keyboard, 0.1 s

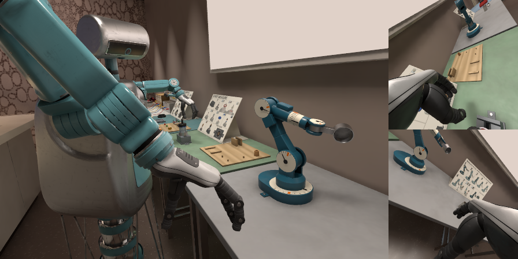R -7 241 341, 0 100 0, 100 0 -2, 96, tips 15 -12 123, 21 106 124, 4 106 125. L -49 243 1374, 0 100 0, -90 0 44, 40, tips 15 -19 124, 21 -75 125, 4 -75 125. Base. Camera 1264, -2 23 97, 100 7 0

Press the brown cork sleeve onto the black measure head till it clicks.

L> d18 f1 s17 q2
